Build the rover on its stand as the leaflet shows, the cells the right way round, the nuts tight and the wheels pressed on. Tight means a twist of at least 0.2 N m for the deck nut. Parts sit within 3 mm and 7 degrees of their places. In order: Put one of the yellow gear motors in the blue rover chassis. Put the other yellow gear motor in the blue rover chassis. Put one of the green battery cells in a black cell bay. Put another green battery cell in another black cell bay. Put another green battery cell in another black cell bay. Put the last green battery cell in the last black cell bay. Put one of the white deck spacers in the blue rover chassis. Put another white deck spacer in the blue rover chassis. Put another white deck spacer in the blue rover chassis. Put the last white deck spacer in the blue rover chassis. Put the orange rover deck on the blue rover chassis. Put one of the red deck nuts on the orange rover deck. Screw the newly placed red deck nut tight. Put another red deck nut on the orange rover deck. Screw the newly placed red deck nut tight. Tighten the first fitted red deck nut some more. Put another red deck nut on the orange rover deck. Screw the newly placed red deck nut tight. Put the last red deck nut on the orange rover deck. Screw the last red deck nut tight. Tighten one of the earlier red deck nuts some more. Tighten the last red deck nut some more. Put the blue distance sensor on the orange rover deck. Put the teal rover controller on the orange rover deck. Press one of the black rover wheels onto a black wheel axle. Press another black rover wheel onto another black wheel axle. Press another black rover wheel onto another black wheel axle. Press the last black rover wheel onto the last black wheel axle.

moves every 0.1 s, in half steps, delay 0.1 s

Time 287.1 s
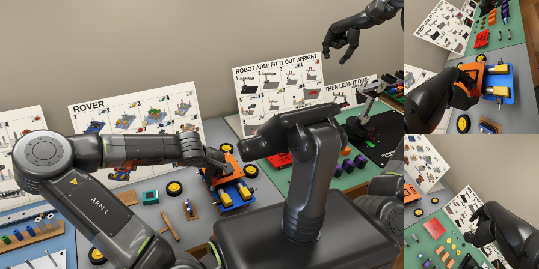C540 R595588441501600499433501574017t515524624i515569626m506544574r490540566l479540559e646599391 L508663394500600500442500419017t514470625i524438625m507437625r490457556l478458551e426593338

hold
hold
hold
hold
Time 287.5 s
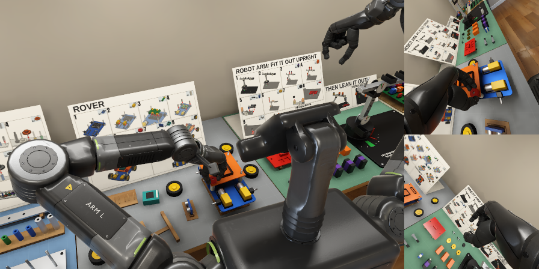C540 R595588441501600499433501574017t515524624i515569626m506544574r490540566l479540559e646599391 L508663394501600500426501433017t514471625i524439625m507438625r490457556l478458551e423598338

L499500497500530500500t502487497i499505499
L499500497499560502500
L499500497500576500500
L500498496500578500500e499556536
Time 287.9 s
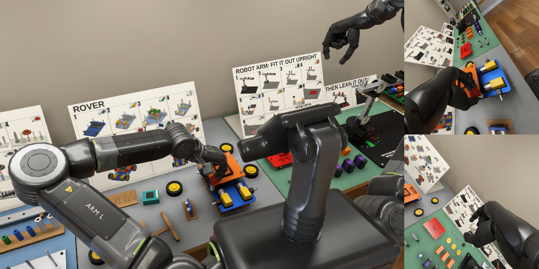C540 R595588441501600499433501574017t515524624i515569626m506544574r490540566l479540559e646599391 L508664393500600500415500447017t515470625i524438626m507438625r490457556l478458551e422602339

L500500496500580500500
L500500496500580500500
L500500496500580500500e527534553
L500498496500580500500
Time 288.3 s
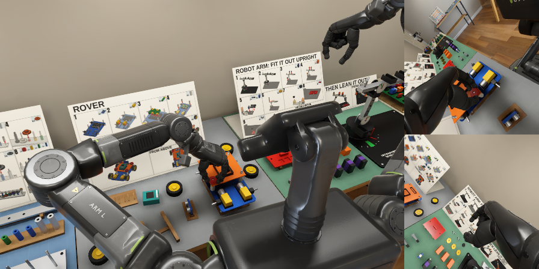C540 R595588441501600499433501574017t515524624i515569626m506544574r490540566l479540559e647599391 L508663393500600500400500497017t515470625i524438626m507437626r490457556l478458551e423613347

L500500496500578500500
L500498496500578500500e545516556
L500500496500578500500
L499500497501580503500e553504552
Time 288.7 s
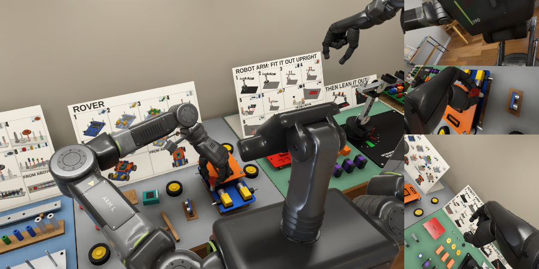C540 R595588441501600499433501574017t515524624i515569626m506544574r490540566l479540559e646599391 L508663393501600500412501548017t515470625i524438626m507437626r490457556l478458551e429617357

L497500497501580503500t500487496i499506498m500505498
L497500497501580503500
L497498497499578502500e555502541
L497498497499578502500
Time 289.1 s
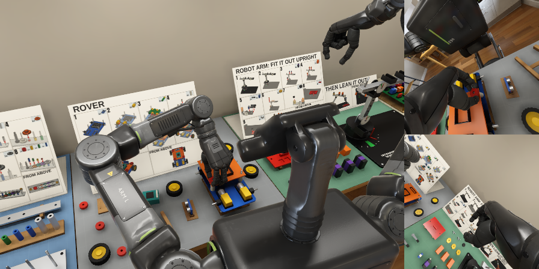C540 R595588441501600499433501574017t515524624i515569626m506544574r490540566l479540559e646599391 L508664392501600500449500586017t515470625i524438626m507438625r490457556l478458551e439619367

L496498499501578503500e555480530
L498498499500576500500e552462522
L496498499502566501500e546448514
L496498499500552500500e536458507
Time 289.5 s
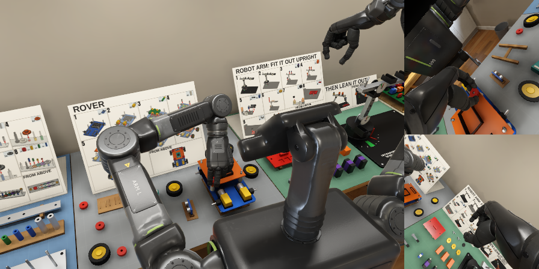C540 R595588441501600499433501574017t515524624i515569626m506544574r490540566l479540559e646599391 L507664392500600500500500600017t515470625i524438625m507438625r490457556l478458551e450615373

L497498497502538501500e528468504
L499498497500526500500e521476502
hold
hold
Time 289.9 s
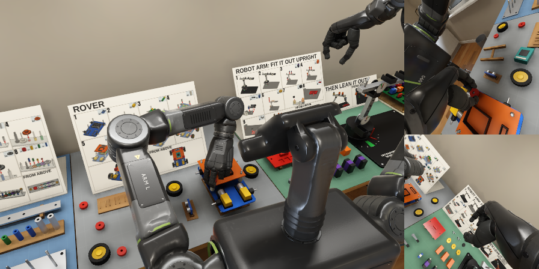C540 R595588441501600499433501574017t515524624i515569626m506544574r490540566l479540559e646599391 L507664392500600500528500596017t515470625i524438625m507437625r490457556l478458551e455609373

hold
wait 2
Lt501490498i499504499m500504499
Lt500497499i500501499m500501499
Lt500501500i500499500m500499500
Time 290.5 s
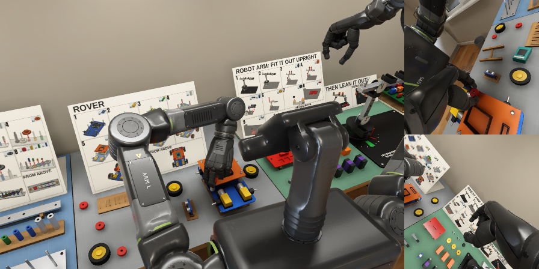C540 R595588441501600499433501574017t515524624i515569626m506544574r490540566l479540559e646599391 L507663392500600499530501596019t515471625i524438625m507437625r490457556l478458551e456608373

Lt500501500i500499500m500499500
Lt500502500i500498500m500498500
Lt500502500i500497500m500497500
Lt500505500i500494500m500494500r500501501l500501501
Lt500508500i500491500m500491500r500501502l500500503
Lt500506500r500502506l500501503
Lm500496500r500501504l501503504
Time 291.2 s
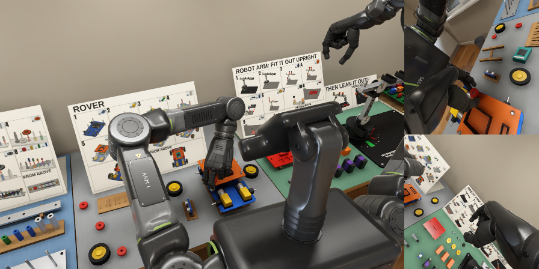C540 R595588441501600499433501574017t515524624i515569626m506544574r490540566l479540559e646599391 L507663392500600499529500596031t515477625i524431625m507430626r490458557l478459552e456608373

Lr500503504l501502505
Lr500502504l500500503
Ll500499503
L497498497l500500502
